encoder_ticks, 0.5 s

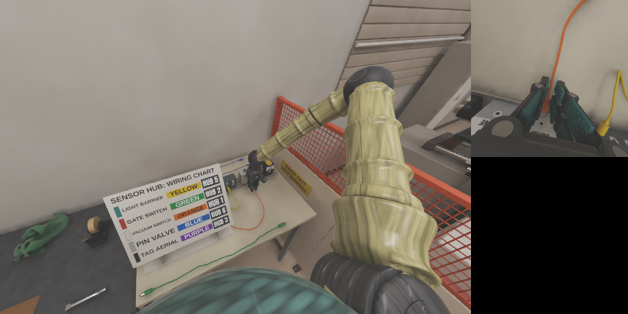R joints 121 46 18 113 -86 -37 52, 632 -384 925, 3 0 -100, 1 100 0, 14. Torso joints 820. Base. Camera 127 -37 1678, 69 -32 -65, -42 -91 0
3430,2573,2249,3329,1070,1624,2637,14,820,0,0,2048

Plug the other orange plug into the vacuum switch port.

3422,2564,2257,3318,1082,1623,2631,0,820,0,0,2048
